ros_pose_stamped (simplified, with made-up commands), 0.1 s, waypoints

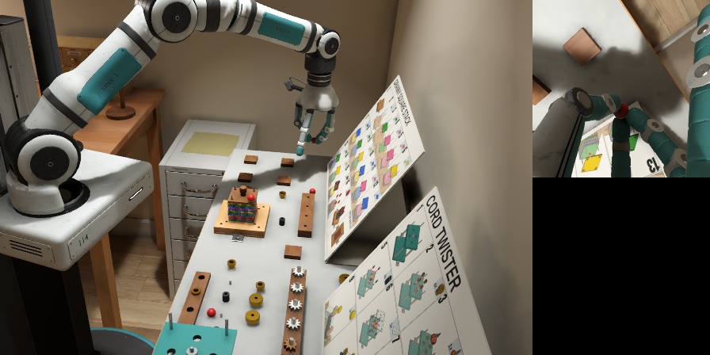R 464 528 83, 0 0 -100, 98 19 0, 10, tips 0 -14 147, 98 -32 141, 8 10 146, -7 10 146, -93 -30 144. Base. Camera 748 -686 658, -28 82 -49, 94 34 3
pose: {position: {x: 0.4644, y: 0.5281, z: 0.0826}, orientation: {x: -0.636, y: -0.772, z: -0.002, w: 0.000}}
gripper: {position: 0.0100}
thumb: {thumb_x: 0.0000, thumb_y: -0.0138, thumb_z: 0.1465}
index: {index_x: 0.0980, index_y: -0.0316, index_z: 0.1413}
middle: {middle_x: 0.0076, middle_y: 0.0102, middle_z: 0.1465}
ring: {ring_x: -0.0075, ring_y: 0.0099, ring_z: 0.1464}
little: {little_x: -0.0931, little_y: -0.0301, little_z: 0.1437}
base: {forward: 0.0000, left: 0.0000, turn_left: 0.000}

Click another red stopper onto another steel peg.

pose: {position: {x: 0.4570, y: 0.4877, z: 0.1017}, orientation: {x: -0.636, y: -0.772, z: -0.002, w: 0.000}}
gripper: {position: 0.0000}
thumb: {thumb_x: 0.0000, thumb_y: -0.0077, thumb_z: 0.1433}
index: {index_x: 0.0992, index_y: -0.0320, index_z: 0.1404}
middle: {middle_x: 0.0044, middle_y: 0.0060, middle_z: 0.1436}
ring: {ring_x: -0.0042, ring_y: 0.0058, ring_z: 0.1435}
little: {little_x: -0.0946, little_y: -0.0305, little_z: 0.1428}
base: {forward: 0.0007, left: 0.0002, turn_left: 0.000}
